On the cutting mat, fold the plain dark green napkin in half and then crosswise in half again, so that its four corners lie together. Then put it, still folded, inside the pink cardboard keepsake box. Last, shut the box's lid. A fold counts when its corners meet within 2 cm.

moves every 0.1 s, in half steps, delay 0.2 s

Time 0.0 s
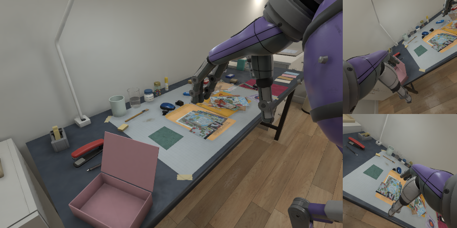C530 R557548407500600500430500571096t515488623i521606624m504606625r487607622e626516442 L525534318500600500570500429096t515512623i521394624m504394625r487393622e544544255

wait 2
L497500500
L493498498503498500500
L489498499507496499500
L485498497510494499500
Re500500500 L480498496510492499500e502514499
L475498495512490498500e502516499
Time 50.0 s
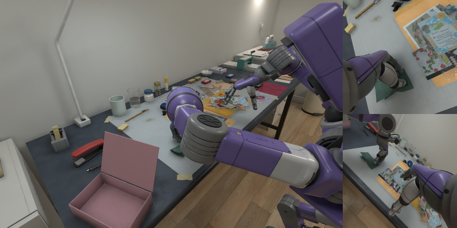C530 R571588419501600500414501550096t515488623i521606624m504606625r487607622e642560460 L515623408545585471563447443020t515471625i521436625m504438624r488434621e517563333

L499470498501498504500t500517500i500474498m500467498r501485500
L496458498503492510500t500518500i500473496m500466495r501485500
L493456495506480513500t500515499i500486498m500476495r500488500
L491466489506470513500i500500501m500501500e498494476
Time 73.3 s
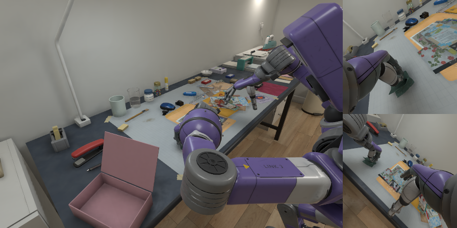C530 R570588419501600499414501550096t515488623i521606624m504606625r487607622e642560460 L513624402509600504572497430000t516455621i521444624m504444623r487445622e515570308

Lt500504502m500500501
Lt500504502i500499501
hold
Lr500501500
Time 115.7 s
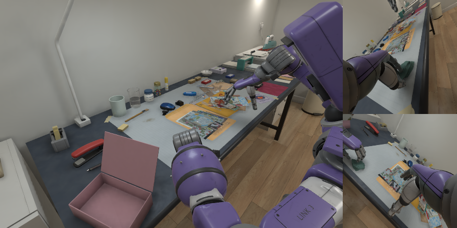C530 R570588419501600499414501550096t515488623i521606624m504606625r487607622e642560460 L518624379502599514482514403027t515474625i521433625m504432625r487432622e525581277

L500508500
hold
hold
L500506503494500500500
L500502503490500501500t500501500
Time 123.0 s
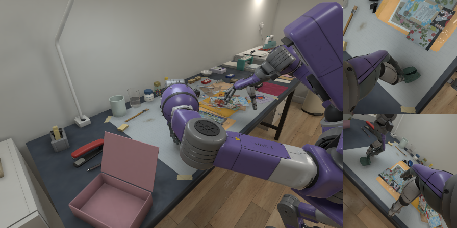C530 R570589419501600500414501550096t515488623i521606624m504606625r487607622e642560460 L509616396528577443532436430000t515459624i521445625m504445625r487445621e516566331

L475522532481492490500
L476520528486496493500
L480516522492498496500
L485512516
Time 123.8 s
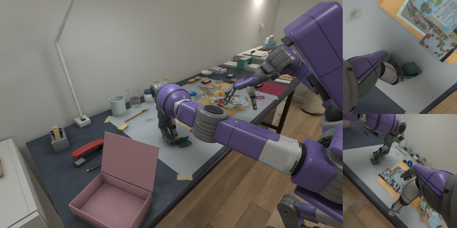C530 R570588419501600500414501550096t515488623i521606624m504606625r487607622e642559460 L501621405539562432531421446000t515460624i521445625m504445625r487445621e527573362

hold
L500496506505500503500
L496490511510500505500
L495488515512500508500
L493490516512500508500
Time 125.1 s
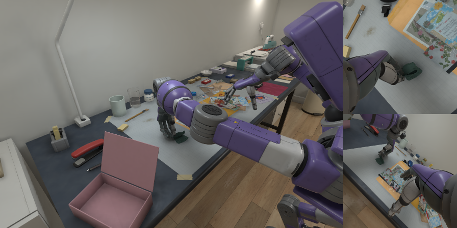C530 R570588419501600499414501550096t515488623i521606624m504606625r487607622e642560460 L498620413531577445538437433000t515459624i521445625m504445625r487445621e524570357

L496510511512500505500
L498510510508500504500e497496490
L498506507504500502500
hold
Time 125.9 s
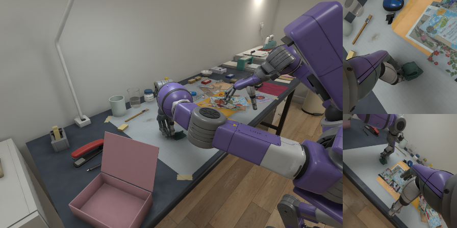C530 R570589419501600499414501550096t515488623i521606624m504606625r487607622e642559460 L497622417526585454542447426000t515459624i521445625m504445625r487445621e522570353

L500488497505500503500t499520500i500482500m500486500r500487500
L502484499508500504500t499512500i500489500r500489500
L502478499515500508500t500504500i500496500r500494500
L502470496522500513500
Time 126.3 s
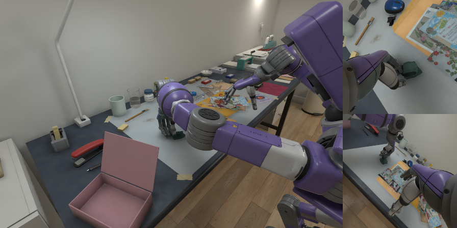C530 R570588419501600499414501550096t515488623i521606624m504606625r487607622e642559460 L497621417524587457543450425028t515475624i521431625m504434625r487434621e521569350

L505466493526506515500
L509462495529510515500
L513468494530512514500
L513472491530510514500
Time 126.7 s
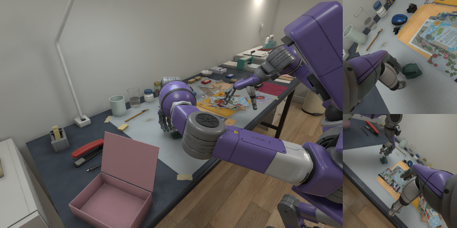C530 R570588419501600499414501550096t515488623i521606624m504606625r487607622e643559460 L497616417516594469545465418031t515476624i521430625m504431625r487430621e517566339

L512484490529510512500
L512492492528510511500e494506440
L509498495519506507500
hold
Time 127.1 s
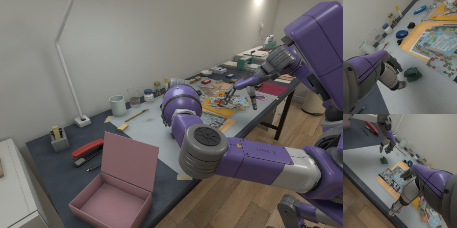C530 R570589419501600499414501550096t515488623i521606624m504606625r487607622e643559460 L500610416503600492540491409031t515476624i521430625m504431625r487430621e515567325

hold
hold
L505510503506514500500t500499500r500503500
L511518507511526504500t500492498i500504499m500502499
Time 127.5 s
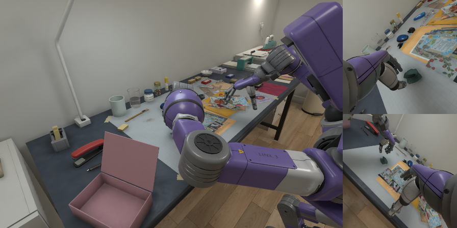C530 R570588419501600499414501550096t515488623i521606624m504606625r487607622e642560460 L500610416501600497539497408031t515476624i521430625m504431625r487430621e514567320

L511522507514532504500t500498500i500502500m500502500r500502500
L509522508515532503500t500495500i500502500m500502500
L508528506517530501500t501488497i500506499m500504499
L505528503517524501500t500501500i500500501m500501500
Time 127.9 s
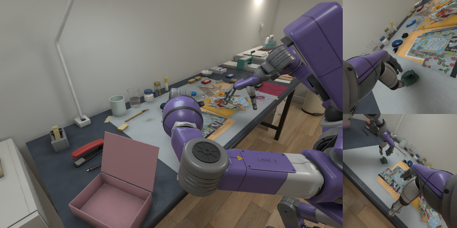C530 R570588419501600499414501550096t515488623i521606624m504606625r487607622e642560460 L502613417499600505521505402025t515472624i521432625m504432625r487433621e514571317

L503528503513516500500t500504501i500500501
L501528504508510501500i500498501
L501524504
L500518503502502499500
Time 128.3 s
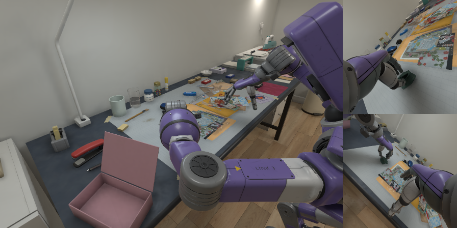C530 R570588419501600499414501550096t515488623i521606624m504606625r487607622e642560460 L503619419499599516506516401023t515471624i521433626m504434625r487433621e513577314

L500510503
hold
hold
hold
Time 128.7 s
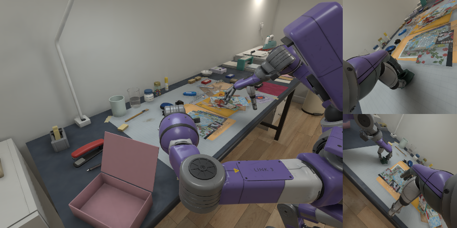C530 R570588419501600499414501550096t515488623i521606624m504606625r487607622e642560460 L503622419500599517504517402024t515473624i521434626m504434625r487433621e513579314

Lt501490500i500508500m500509501r500509501
hold
Li500508500m500509500r500509500
Lt500496500i500505500r500505499
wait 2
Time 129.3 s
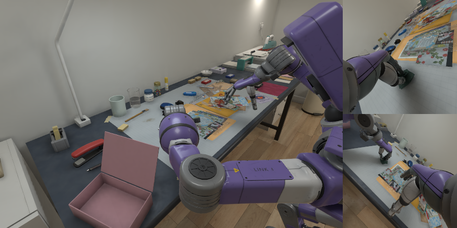C530 R570588419501600499414501550096t515488623i521606624m504606625r487607622e642560460 L503622419500599517504517402007t516464625i521441626m504442626r487441622e513579314

hold
hold
hold
Lt500496499i500504498m500504498r500502500
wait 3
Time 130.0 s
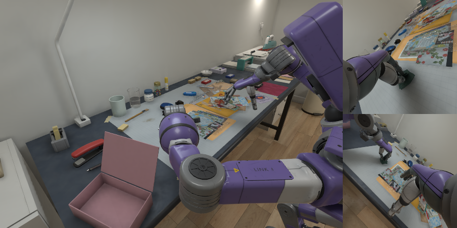C530 R570588419501600499414501550096t515488623i521606624m504606625r487607622e642560460 L503622419500599517505517402003t516462625i521445626m504444625r487444622e513579314

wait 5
L501490502486494499500
L501478502472488501500e501462541
L502476499466484500500e503456547
L502484493466482497500e506458544
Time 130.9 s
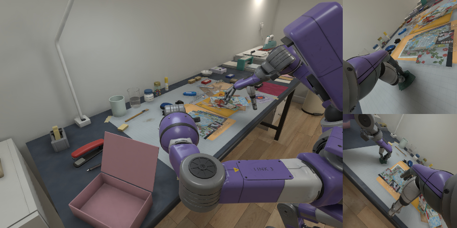C530 R570588419501600499414501550096t515488623i521606624m504606625r487607622e642560460 L503622419500599516505516401000t516462625i521446625m504447624r487445622e513578316

L502490490469480495500e507466542
L505492490469480495500
L504494489468480493500
L504492489469480492500
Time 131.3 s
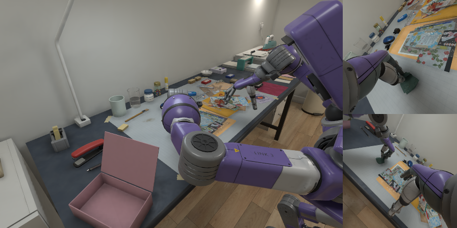C530 R570588419501600500414501550096t515488623i521606624m504606625r487607622e642559460 L504618417502599489519489402000t516462625i521446625m504447624r487445622e514570325

L504496489469480492500
L505498488470480489500
L504500486468480488500
L505500485470480486500
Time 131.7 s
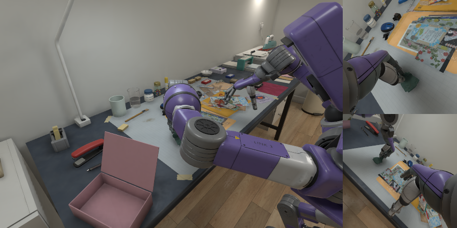C530 R570588419501600500414501550096t515488623i521606624m504606625r487607622e642560460 L505616414511594468531466411000t516462625i521446625m504447624r487445622e516566334

L507502484470480486500
L509506482471482485500
L509508482471482485500
L509508482472482482500
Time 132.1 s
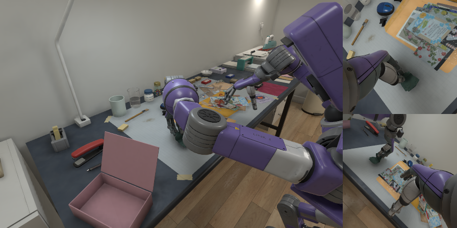C530 R570588419501600500414501550096t515488623i521606624m504606625r487607622e642560460 L507616410526583451539445426000t516462625i521446625m504447624r487445622e519565343

L509506482473482481500
L507508481474482482500
L509510479474480482500
L509516479477480483500e508518522
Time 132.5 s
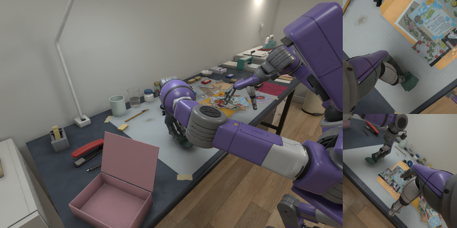C530 R570588419501600500414501550096t515488623i521606624m504606625r487607622e642560460 L509617406544568441539426445000t516462625i521446625m504447624r487445622e521567351

L507520481484486487500e502514509
L505518488491490492500e500512497
L504512492e496508498
L500506497499498498500e499504498
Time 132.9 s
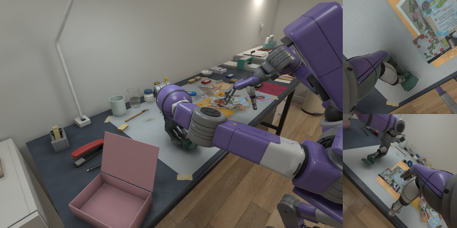C530 R570588419501600499414501550096t515488623i521606624m504606625r487607622e642560460 L512619402558552438536415462000t516462625i521446625m504447624r487445622e523571355

Le500498500
hold
hold
hold
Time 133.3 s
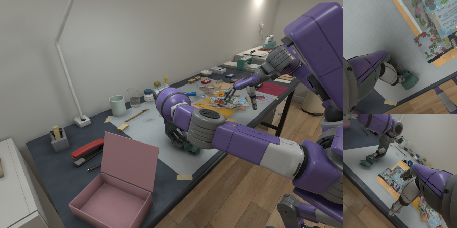C530 R570589419501600499414501550096t515488623i521606624m504606625r487607622e642560460 L512621401561550439535413465000t516462625i521446625m504447624r487445622e522572354

hold
hold
hold
hold
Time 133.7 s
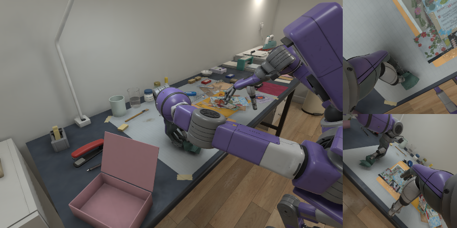C530 R570588419501600499414501550096t515488623i521606624m504606625r487607622e642560460 L512621401561550439535413465000t516462625i521446625m504447624r487445622e522572354

hold
L495502504507500505500
L491502511512500511500
L489502512517500517500
L489504512518500519500
L489504512521500519500
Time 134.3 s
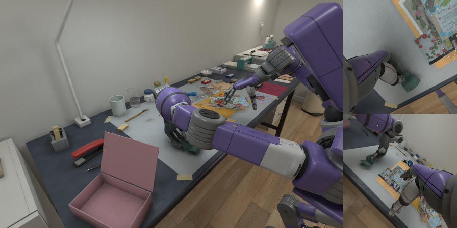C530 R570588419501600499414501550096t515488623i521606624m504606625r487607622e642560460 L511621402559555441538416461000t516462625i521446625m504447624r487445622e522571353

L489504512521500519500
L489502509520500520500
L489502509521500522500
L489502509520500520500
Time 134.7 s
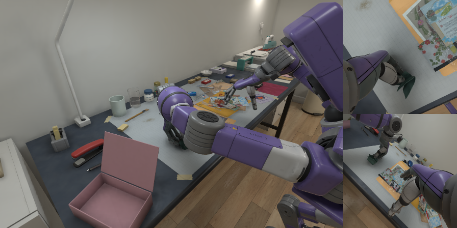C530 R570588419501600499414501550096t515488623i521606624m504606625r487607622e642560460 L509623405550570450549429450000t516462625i521446625m504447624r487445622e519569345

L491502511516498515500
L495502507511500509500
hold
hold
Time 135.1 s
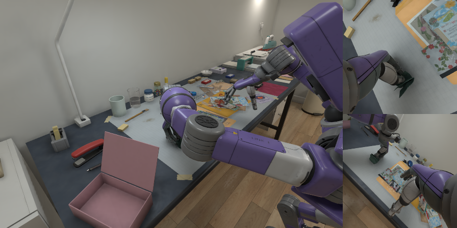C530 R570588419501600499414501550096t515488623i521606624m504606625r487607622e642560460 L506624407539583460558444441000t516462625i521446625m504447624r487445622e517568338

hold
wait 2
R495502497
R472516476499500498500
R446532454497498497500
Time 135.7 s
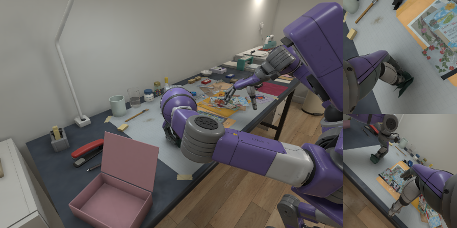C530 R570588419501600499414501550096t515488623i521606624m504606625r487607622e642560460 L506624407538584462559446440000t516462625i521446625m504447624r487445622e517568337

R431542443
R429542445500498497500
R432540445500498497500
R431542443499500498500
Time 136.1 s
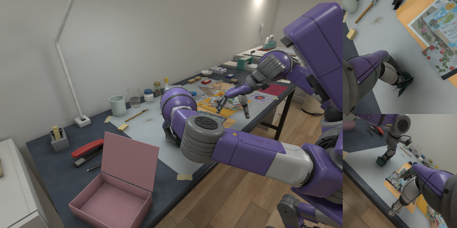C530 R559595410503600498413503549096t515488623i521606624m504606625r487607622e630561456 L506624407538584461559446440000t516462625i521446625m504447624r487445622e517568338

R429546445
R432548448
R434548451
R438546455500498503500
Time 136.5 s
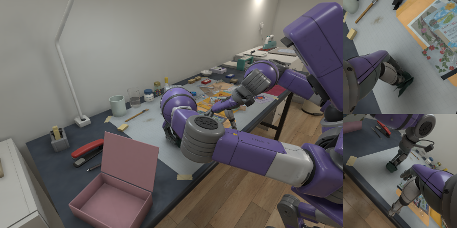C530 R544604398505600498413505549096t515488623i521606624m504606625r487607622e613563447 L506624407538584461559446440000t516462625i521446625m504447624r487445622e517568338

R446544464
R459540477500500503500
R470534489
R479528497
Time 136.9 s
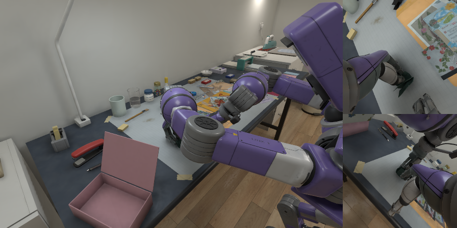C530 R532614389504600498413505548096t515488623i521606624m504606625r487607622e602568438 L506624407538584461559446440000t516462625i521446625m504447624r487445622e517568338

R490516501501500502500
R496506501
hold
R500500500
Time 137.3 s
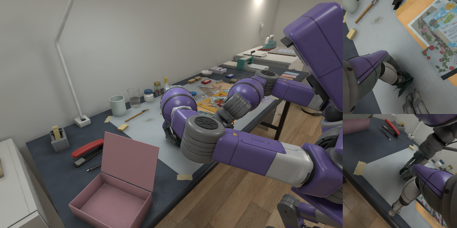C530 R529619389503600498413504549096t515488623i521606624m504606625r487607622e599571435 L506624407538584461559446440000t516462625i521446625m504447624r487445622e517568337

L498500501t499503500i500496501m500495502r500496500
R500500500 L497496503501498502500t499510500i500489501m500487502r500490500
L495494504503498503500t499513499i500486500m500486501e502492499
R497500503 L494494505t500508500i500492500m500492500r500493500e503490503
R495500504 L492494506503500503500t500503500i500498500m500498500
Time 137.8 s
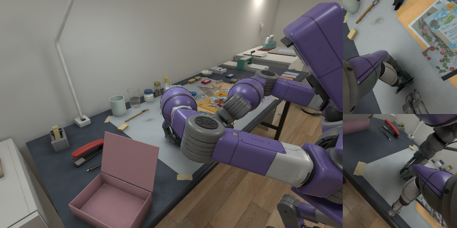C530 R528619389503600499413503549096t515488623i521606624m504606625r487607622e599571435 L505623408538584462560447440013t515467625i521439625m504439626r487439621e517568338

R492500506 L489498509504500505500t500499500m500501500
R489496509498500501500 L485496513504500505500
R489498512 L483496517503500503500
R488498513 L481496521503500503500
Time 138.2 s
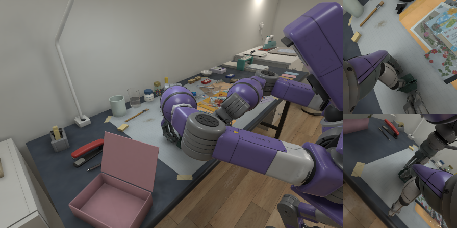C530 R527619389503600499413504549096t515488623i521606624m504606625r487607622e599571435 L504623409536586464561449439023t515472624i521435625m504434626r487435621e517566338

R486498514 L480494522504500505500
R486498514 L477488522504500505500
R486498514 L477482522503500503500
R486500514 L478476521503500503500
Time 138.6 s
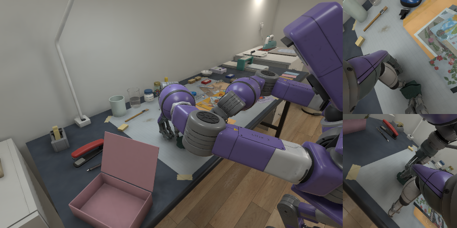C530 R524618392503600498413503549096t515488623i521606624m504606625r487607622e599571435 L499621414533588466562452438022t515471624i521435625m504435626r487435621e518567342

R485502516 L483472517505500503500
R485506516 L488472513505500503500
R486510514 L491476511503500503500
R489512512 L494478508
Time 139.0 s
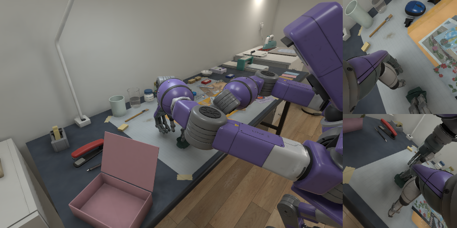C530 R521618396503600498413504549096t515488623i521606624m504606625r487607622e599572435 L495616418532589469563455437022t515471624i521435625m504435626r487435621e520566347

hold
R498502501 L500496500
hold
hold
